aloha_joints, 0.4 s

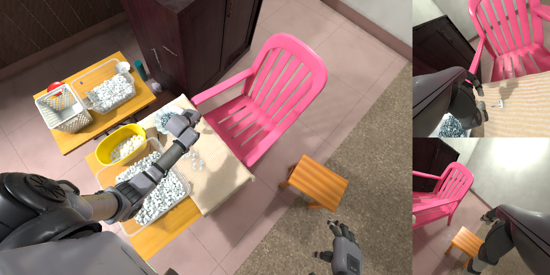R joints -30 26 132 13 -49 15, 373 -315 221, 23 7 -97, 97 9 24, 96, tips 15 -12 123, 26 105 124, 5 106 125, -16 106 122, -40 102 103. L joints 0 4 83 -8 -48 19, 480 325 49, 0 0 -100, -97 -26 0, 2, tips 16 -34 108, 22 -59 110, 5 -43 74, -11 -40 66, -27 -37 60. Torso joints 338. Base. Head 38 69. Camera 204 35 906, 29 22 -93, 62 -79 0
[0.004, 0.069, 1.452, -0.134, -0.840, 0.340, 0.02, 0.016, -0.034, 0.108, 0.022, -0.059, 0.110, 0.005, -0.043, 0.074, -0.011, -0.040, 0.066, -0.027, -0.037, 0.060, -0.519, 0.445, 2.298, 0.226, -0.850, 0.264, 1.00, 0.015, -0.012, 0.123, 0.026, 0.105, 0.124, 0.005, 0.106, 0.125, -0.016, 0.106, 0.122, -0.040, 0.102, 0.103, 0.338, 0.000, 0.000, 0.000, 0.666, 1.200]

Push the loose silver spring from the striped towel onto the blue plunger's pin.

[0.031, 0.054, 1.280, -0.188, -0.705, 0.388, 0.02, 0.016, -0.034, 0.108, 0.022, -0.058, 0.110, 0.005, -0.044, 0.074, -0.011, -0.040, 0.066, -0.027, -0.037, 0.060, -0.518, 0.444, 2.298, 0.226, -0.850, 0.262, 1.00, 0.015, -0.012, 0.123, 0.026, 0.105, 0.124, 0.005, 0.106, 0.125, -0.016, 0.106, 0.122, -0.040, 0.102, 0.103, 0.338, 0.000, 0.000, 0.000, 0.665, 1.200]
